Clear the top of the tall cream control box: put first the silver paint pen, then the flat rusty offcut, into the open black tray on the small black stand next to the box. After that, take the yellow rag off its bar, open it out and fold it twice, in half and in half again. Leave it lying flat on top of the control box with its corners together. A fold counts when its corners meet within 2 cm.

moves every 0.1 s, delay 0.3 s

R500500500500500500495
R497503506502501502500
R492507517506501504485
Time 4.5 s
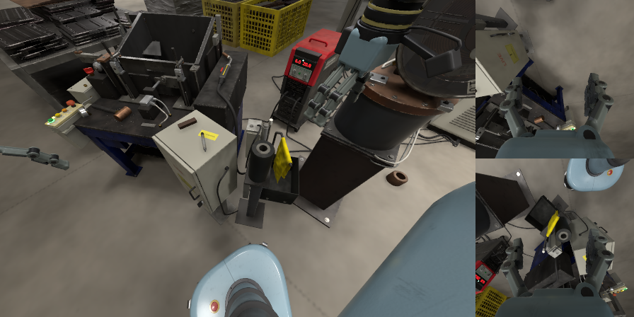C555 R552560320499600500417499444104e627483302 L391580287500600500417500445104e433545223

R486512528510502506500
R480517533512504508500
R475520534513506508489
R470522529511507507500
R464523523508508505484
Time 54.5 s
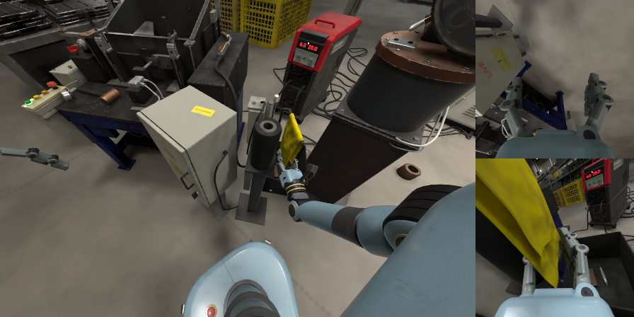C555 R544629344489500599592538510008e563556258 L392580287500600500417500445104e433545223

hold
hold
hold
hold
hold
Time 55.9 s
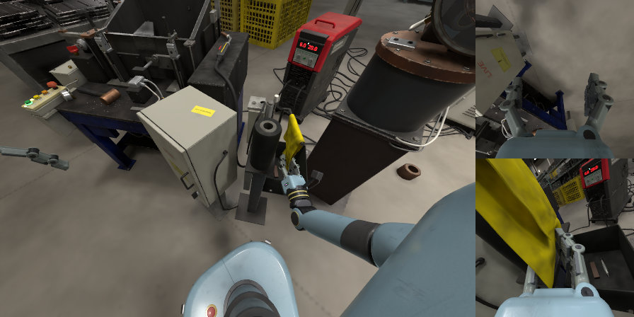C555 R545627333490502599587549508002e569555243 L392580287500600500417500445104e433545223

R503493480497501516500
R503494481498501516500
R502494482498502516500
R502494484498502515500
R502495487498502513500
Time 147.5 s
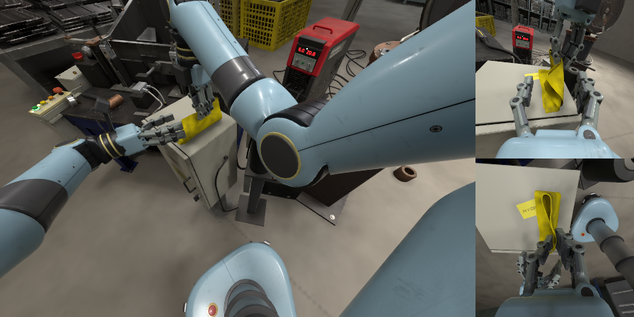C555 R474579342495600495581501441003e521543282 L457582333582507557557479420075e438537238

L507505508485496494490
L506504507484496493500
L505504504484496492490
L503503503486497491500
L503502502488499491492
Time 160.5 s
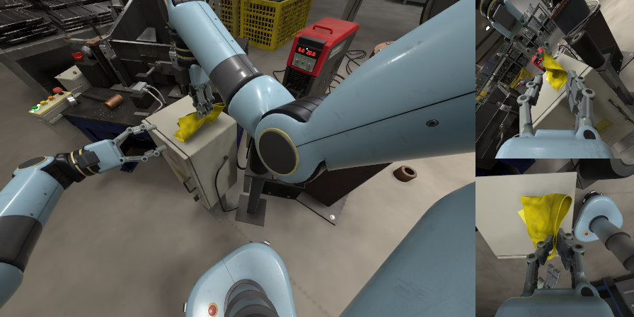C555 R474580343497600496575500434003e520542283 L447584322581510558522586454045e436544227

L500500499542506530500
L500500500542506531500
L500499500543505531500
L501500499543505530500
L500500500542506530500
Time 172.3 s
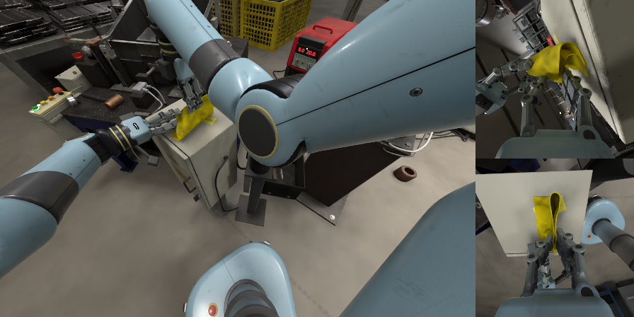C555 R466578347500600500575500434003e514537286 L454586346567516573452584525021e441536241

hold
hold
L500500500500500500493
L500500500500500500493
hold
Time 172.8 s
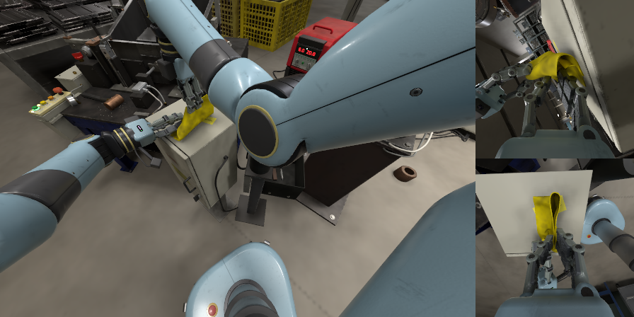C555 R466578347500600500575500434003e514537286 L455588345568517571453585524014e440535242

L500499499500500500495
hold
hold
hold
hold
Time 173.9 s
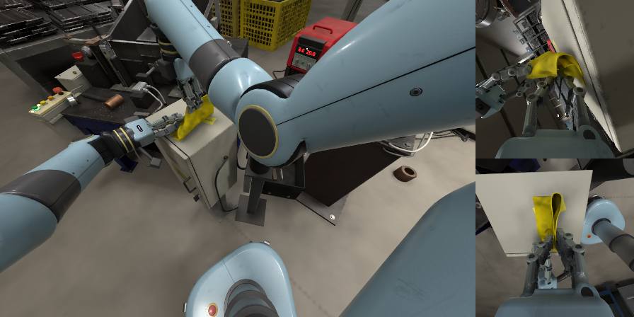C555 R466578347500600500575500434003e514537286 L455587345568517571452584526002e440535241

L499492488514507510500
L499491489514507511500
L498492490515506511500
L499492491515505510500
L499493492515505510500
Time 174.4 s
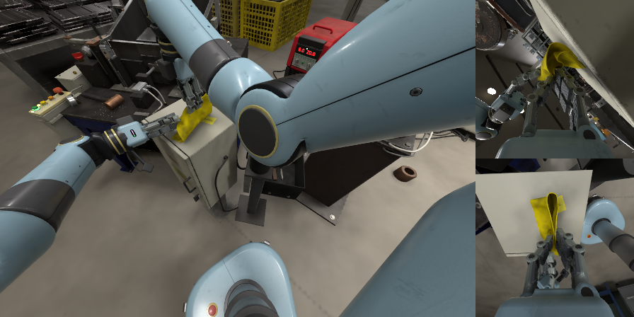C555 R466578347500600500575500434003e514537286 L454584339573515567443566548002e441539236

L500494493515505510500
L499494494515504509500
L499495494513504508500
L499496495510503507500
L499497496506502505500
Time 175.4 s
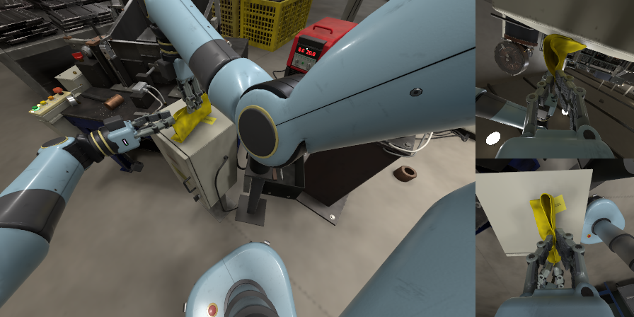C555 R466578347500600500575500434003e514537286 L454579334578509562438525574002e441541233

R505501497500501500500 L504501496504502504500
R509503494499501501500 L508502493507505507500
R511505493498500501500 L510502491509506509500
R511505493498500501500 L510502491510506509500
R511506492 L509504492508505507500
R510507492499500501500 L509506492507505506500
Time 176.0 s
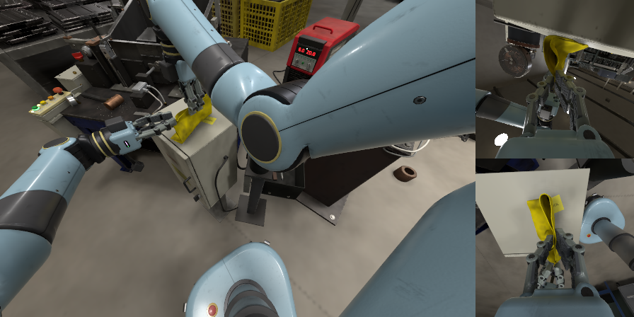C555 R469579345499600498575500434003e516539284 L457579332580510559440512579002e442542232

R510508493498500502500 L509507492506505505500
R509508493498500502500 L509508492505505504500
R509509493498500501500 L508509492504505504500
R508508494498500501500 L506508493504504504500
R506508495 L505508494503503503500
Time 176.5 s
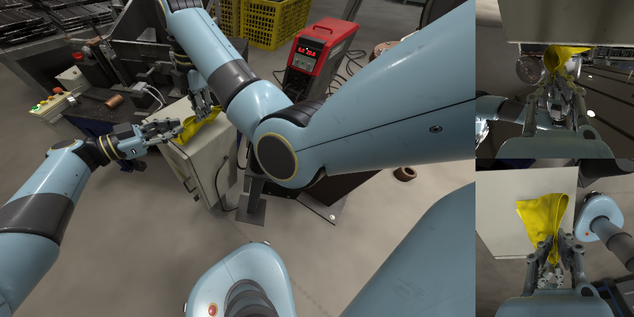C555 R474583341496600495575500434003e522544280 L462583328584512553447496585002e444542232

R505508496 L505508495503503502500
R505508496 L505508495502504501500
R505507496499500501500 L504506495502503501500
L503504496501502501500
R502500499
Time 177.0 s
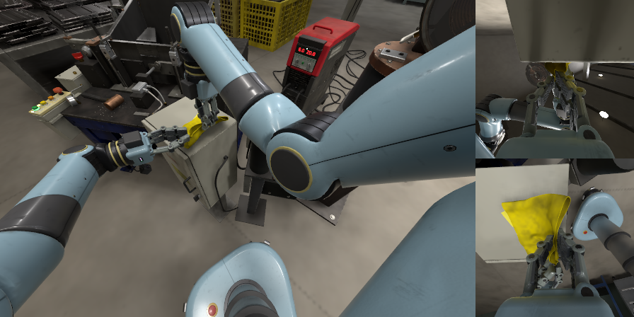C555 R477588338495600494575500434003e525546278 L465587325587512548454488588002e443541234

hold
hold
hold
R499500501501500499500 L498499502495498497500
R497500502 L496499503490497494500
R496499502 L494499503488496493500
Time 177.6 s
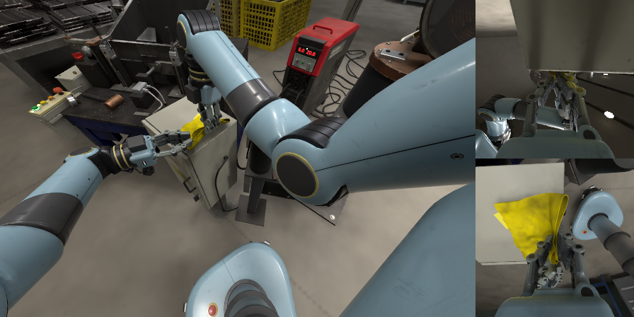C555 R478589337494600493575500434003e526547278 L466589324588512546455487588002e443541235

R497499502501500500500 L495499503488496493500
R497499502 L496499503488496493500
R497499502501500499500 L495499503488496493500
R497499502 L495499503488496492500
R497499502501500499500 L496499503488496492500
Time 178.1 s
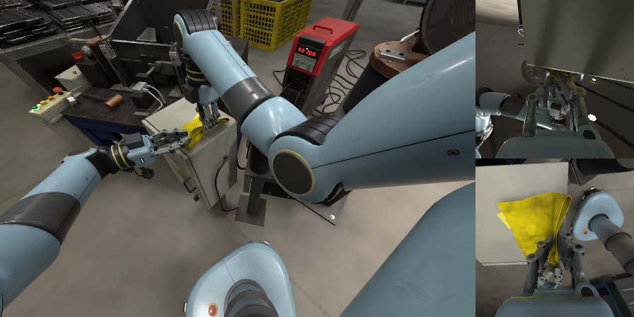C555 R477589339495600494575500434003e525546278 L464588326586511549450509586002e442540235

R497499502 L496499503488496492500
R497499503501500499500 L495500503488497492500
R496500503 L495500503488497492500
R496500503501500500500 L495500504488496493500
R496499503501500500500 L495500503488496493500
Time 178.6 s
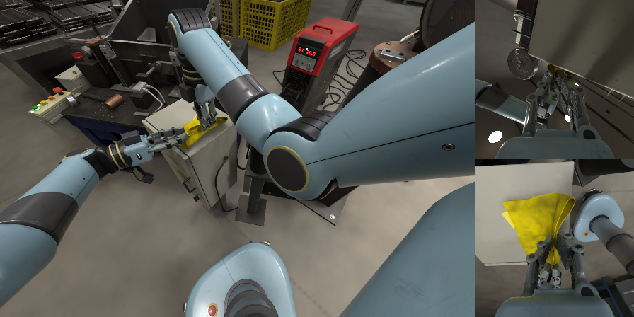C555 R475589340496600495575500434003e523545279 L462588327584510553447535577002e440539236

R496499503501500499500 L495499503488496492500
R496500503501500499500 L495500503488496492500
R495500503 L495500503489497492500
R495499504501500500500 L495500503489497491500
R496499504 L495500503488496492500
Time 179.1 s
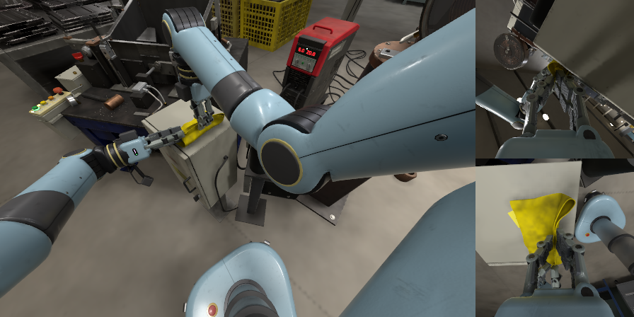C555 R472589342497600497575500434003e520543281 L459588330582510557449559562002e439539236

R496500503501500499500 L495500503488496492500
R496500502 L496500503489497492500
L497500502493498495500
R499500501
hold
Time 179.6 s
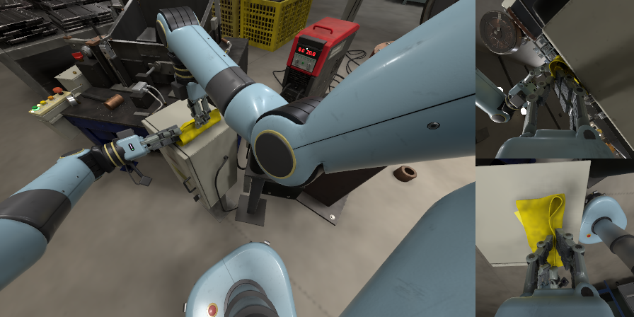C555 R469589344498600498575500434003e518541282 L456588332579510560458580543002e437537238

hold
hold
hold
hold
hold
R497499501 L497500501497498498500
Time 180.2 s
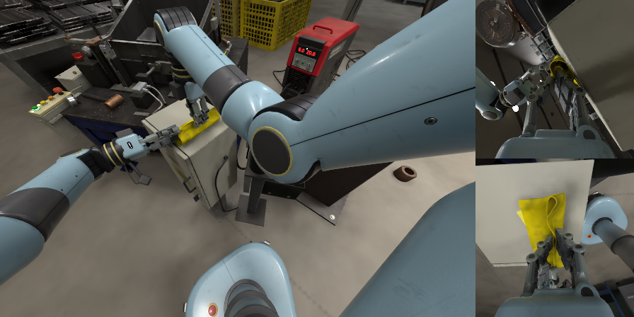C555 R469589344498600498575500434003e518541282 L456588332579510560458581541002e437537237

R494500503501500499500 L493500502494496496500
R492500503 L492501502493495495500
R492500503 L492501502493495495500
R492499504 L493501502493496495500
R492500504501500500500 L493501502493496495500
R492500503 L493501503493495495500
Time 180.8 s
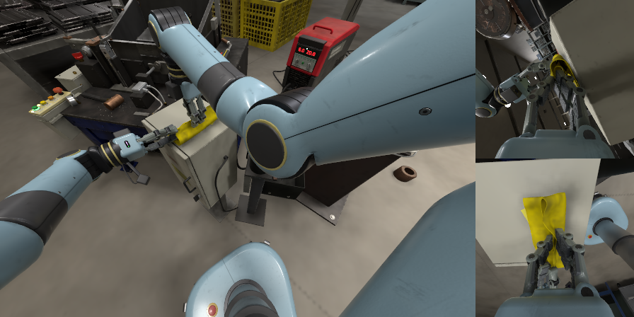C555 R466589345499600499575500434003e516539284 L453589333576511564462587530002e438538236

R492499503 L493500502493495495500
hold
L499500500499499499500
L500500500
hold
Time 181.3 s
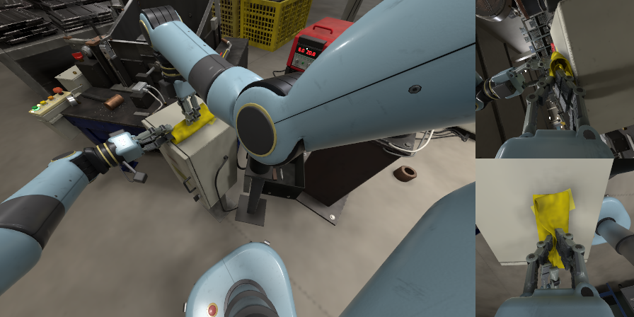C555 R462589347500600499575500434003e513536286 L449589334572513568468593517002e438540234

hold
hold
R498500501 L498499501496499496500
R496500502 L495499503493497493500
R495500502500500499500 L493500504492496492500
R496501501 L494500503492497492500
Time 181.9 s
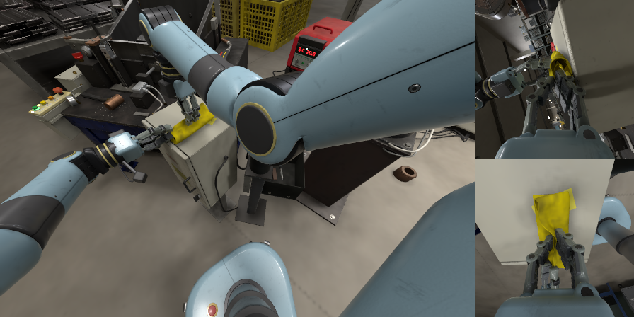C555 R462589347499600499575500434003e513536286 L449589334572512569470594515002e437539235

R496500502501499500500 L495500503492497492500
R496499502 L495499503493496492500
L496499502495498495500
hold
hold
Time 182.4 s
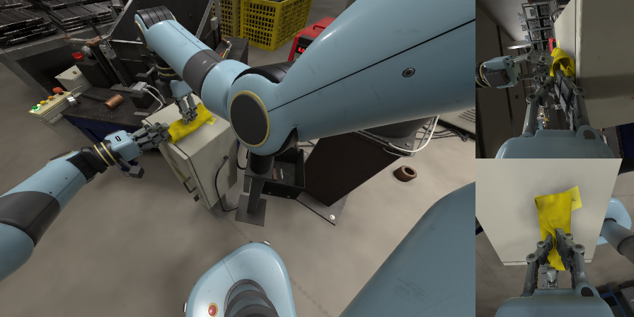C555 R459590348500600500575500434003e511534288 L446589336569512572484599499002e435538236

hold
hold
hold
L500500500500499500512
hold
L501499499500500500500
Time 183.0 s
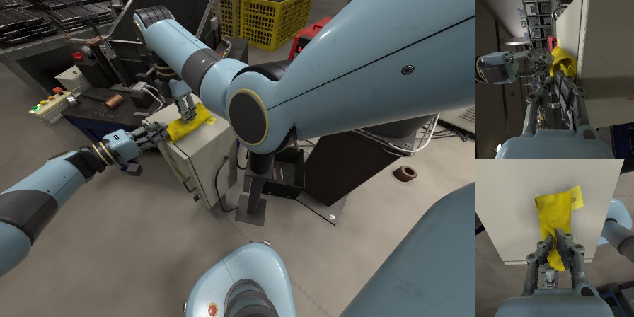C555 R459590348500600500575500434003e511534288 L445589337569512572485599497002e435537237

R500500500
L499500498
L496499495
L494498493
L493498491
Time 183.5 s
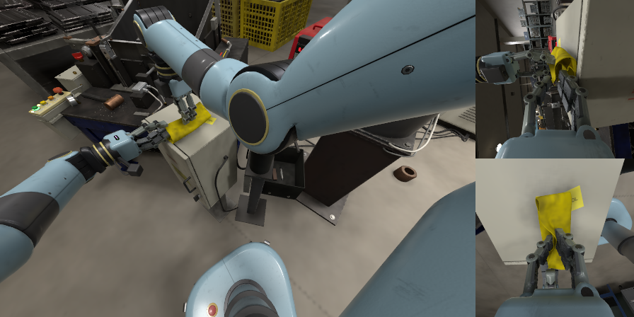C555 R459590348500600500575500434003e511534288 L445589336568512572485599497015e435538236

L492498490
L491497488
L488495485
L486494483
L487494484
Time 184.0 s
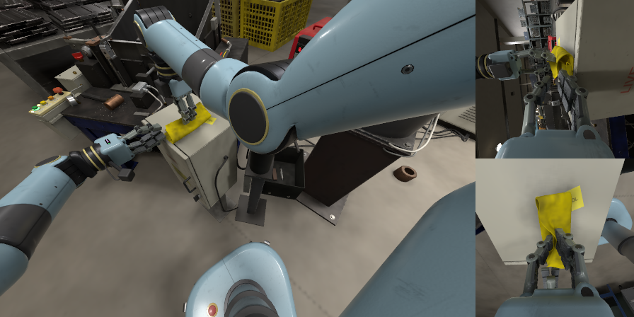C555 R459590348500600500575500434003e511534288 L441588331568512572485599497015e436542230

L489495487
L493496492
L497498496
hold
hold
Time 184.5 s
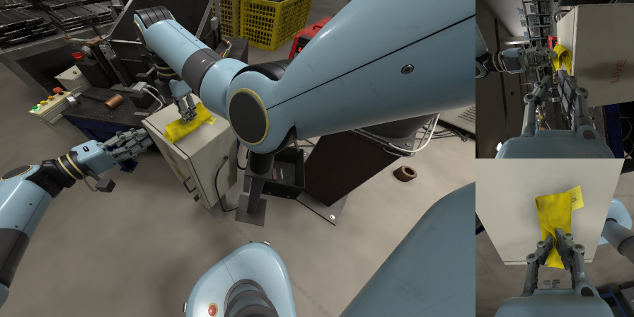C555 R459590348500600500575500434003e511534288 L435586324568512572485599497015e435546222

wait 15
R500499499500500500513
hold
R500500500
hold
hold
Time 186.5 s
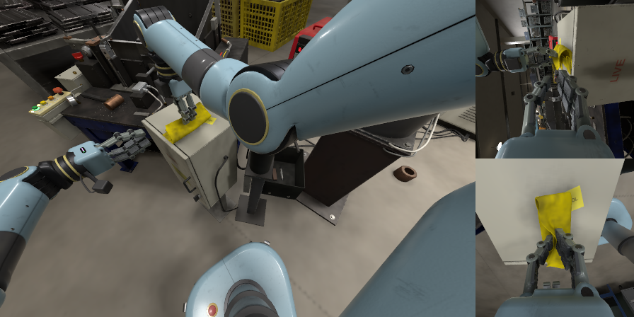C555 R459590348500600500575500434007e511534288 L435586324568512572486599497015e435546222

R498499501
R495499504
R492500506
R492500507500501500500
R493500506
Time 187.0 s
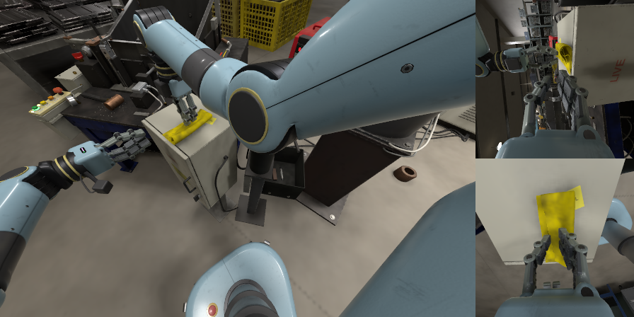C555 R458590349500600500575500434016e510533289 L434586324568512572486599497015e435546222

R494501506
R495500505
R497497503
R500490503
R503480502
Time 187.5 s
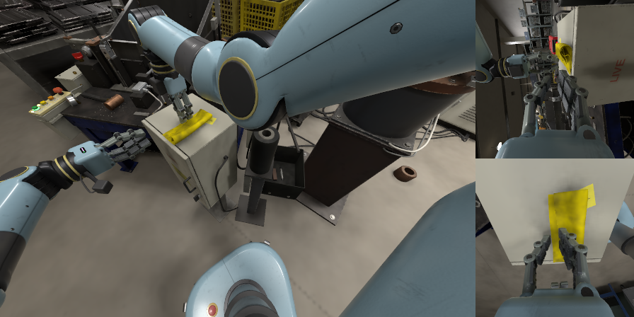C555 R454590352500600500575500434016e508528294 L435586324568512572486599497015e435546222

R504477502
R504480501
R503486501
hold
hold
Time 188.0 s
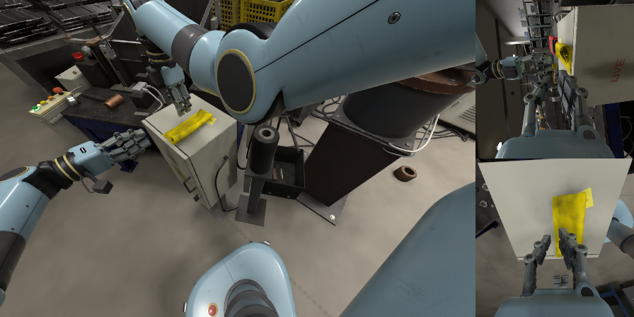C555 R455581354500600500575500434016e508528294 L435586324568512572486599497015e435546222

R501501499
R506504494499499500500
R511509488499498500497
R513513486499497501497
R512513487
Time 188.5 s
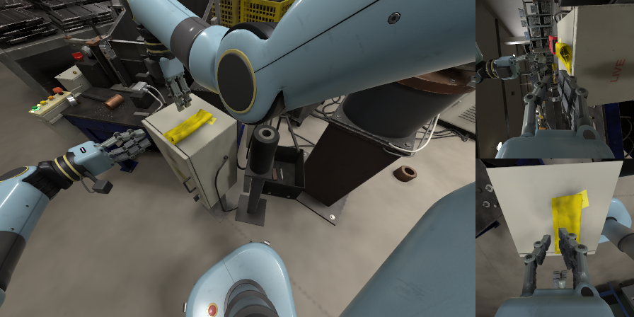C555 R457581353500600500575500434016e509529293 L435586324568512572486599497015e435546222

R508513492499499500500
R504513496
R501512499500499500500
R500511499
R500506500
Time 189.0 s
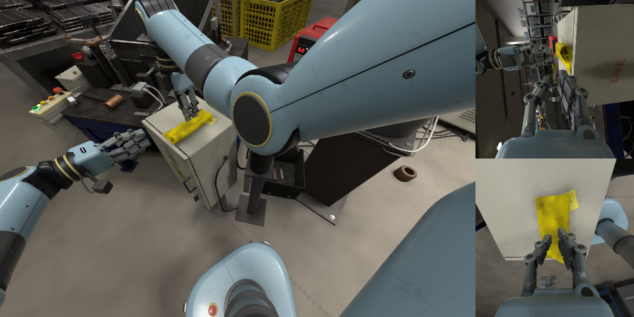C555 R461587348499600498577500436013e513535288 L434586324568512572486599497015e434546222

hold
hold
hold
R501501499
R501503500
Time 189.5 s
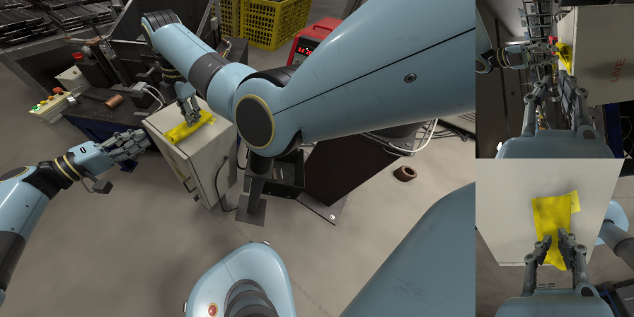C555 R461591348499600498578500437013e513536288 L435586324568512572486599497015e435546222

R500505500
R500505500
R500505499
R500505499
R500506500
R500500500
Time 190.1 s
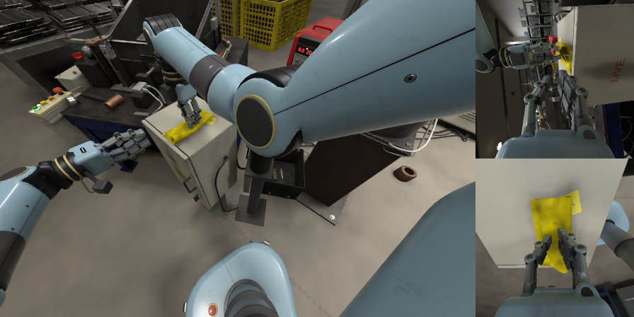C555 R462593348499600498578500437013e513536288 L435586324568512572486599497015e435546222

R501499499
hold
hold
hold
hold
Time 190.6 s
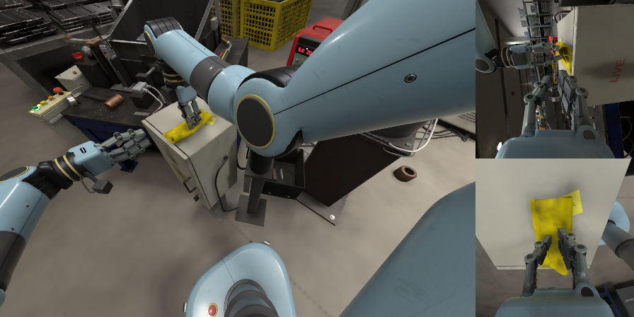C555 R461594348499600498578500437013e513536288 L434586324568512572486599497015e435546222

hold
R502500502
R505501505
R507501507
R507501508
R507501507
R507501507
R507501508
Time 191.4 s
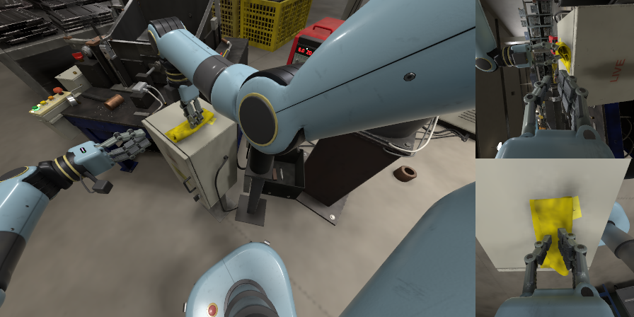C555 R464594350499600498578500437013e515536290 L434586324568512572486599497015e434546222

R507501508
R505501505
hold
hold
R501500500500500500510
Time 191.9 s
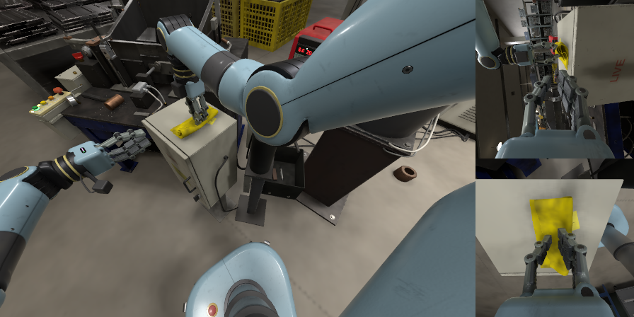C555 R467594354499600498578500437013e517535293 L434586324568512572486599497015e435546222

R500493499
R499485498500501499520
R497479498501501499500
R497478498501500499511
R498482498
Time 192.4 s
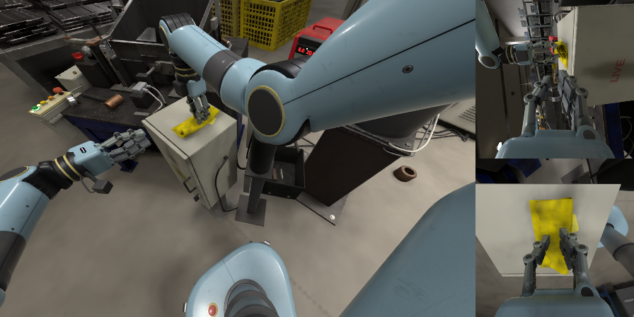C555 R467592354499600498578500437025e517535292 L435586324568512572486599497015e434546222

R499488499
R499494499
hold
hold
hold
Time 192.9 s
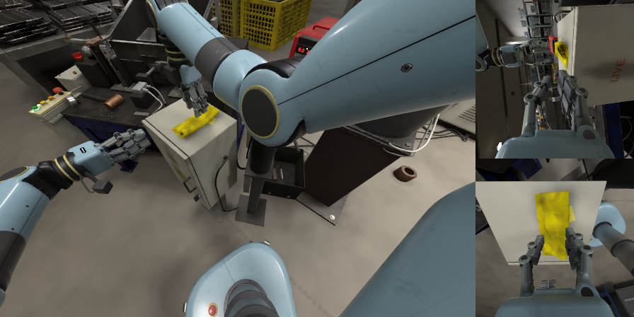C555 R466583353500600500577500436040e515535292 L435586324568512572486599497015e435546222

R495502492498501501510
R489504483495502502521
R486505478493502503500
R486505478493501503528
R488504482494501502500
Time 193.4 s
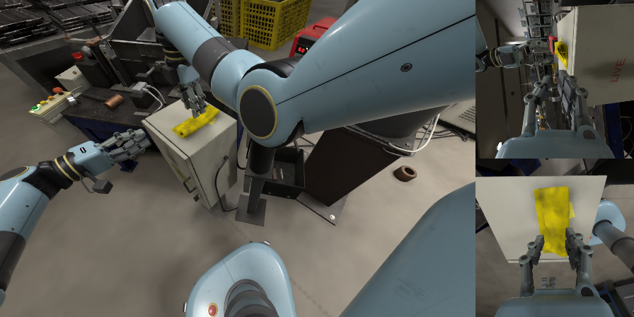C555 R463584348498600495576498435040e514535290 L434586324568512572486599497015e435546222

R491503486496501502500
R495501492498501501500
hold
hold
hold
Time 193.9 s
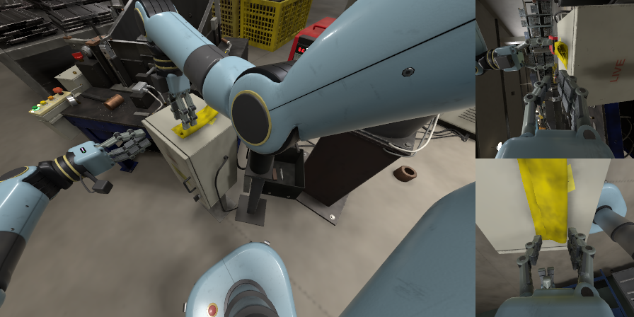C555 R458586341495599487575495434061e512535288 L435586324568512572486599497015e435546222

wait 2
R500506500499499500496
R499512500499499501493
R498514500
R499513499
R500507499
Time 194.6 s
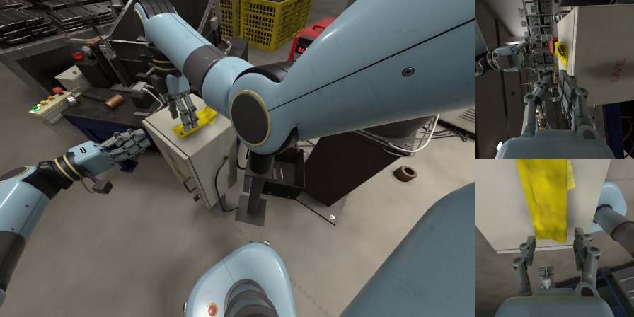C555 R458588341495599486575494435066e512534289 L435586324568512572486599497015e435546222

hold
hold
R500500500
hold
R500500500
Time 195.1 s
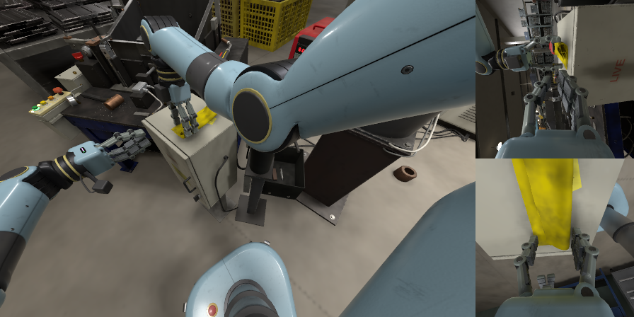C555 R457592341494599486576495435061e512534289 L435586324568512572486599497015e435546222

R500502500
R500504500
R501505500
R501505500
R500505499
R500499499
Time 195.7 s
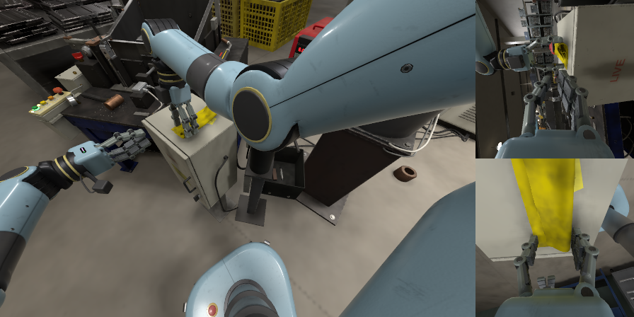C555 R457594341494599486576495435061e512534289 L435586324568512572486599497015e435546222

R501499499
hold
hold
hold
hold
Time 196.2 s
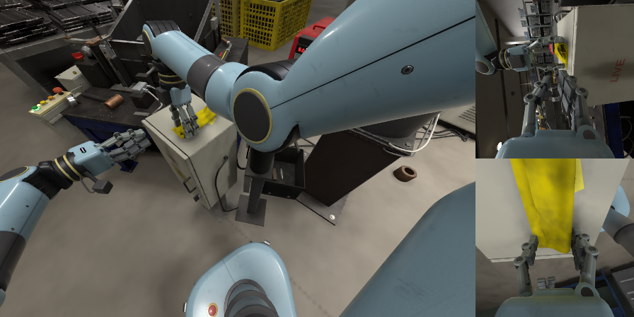C555 R457594341494599486576495435061e512534289 L434586324568512572486599497015e435546222

R500500500500500500496
hold
R499501500500500500495
hold
R500501500499500499496
R499501500
R499502500500500500496
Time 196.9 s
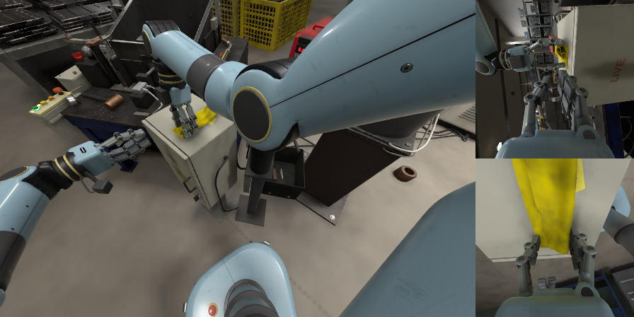C555 R457594342494599486576495435052e512534290 L434586324568512572486599497015e434546222

hold
R500501500499500500495
hold
R500501500
R500501500
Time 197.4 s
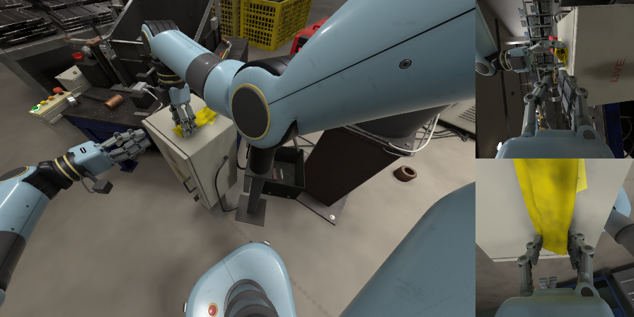C555 R456594342494599486576496435041e512533290 L434586324568512572486599497015e434546222

hold
hold
R501498500500500499503
R501495500500500499504
R501490501500500499500
